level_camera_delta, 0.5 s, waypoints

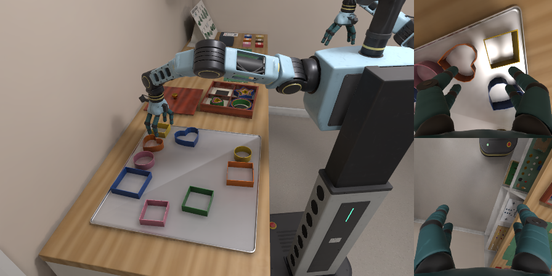R 638 428 1282, 0 100 0, -100 0 -9, 112, tips 19 -66 131, 19 66 131, -19 66 131, -19 -66 131. L -201 655 894, 0 100 1, 52 -1 85, 84, tips 19 51 131, 19 -50 132, -19 -50 132, -19 50 132. Base. Camera 1589, 0 63 78, 100 0 0

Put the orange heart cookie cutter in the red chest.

R500500500 L461523462499514501501t500500500m500502500r500500500 B499500500
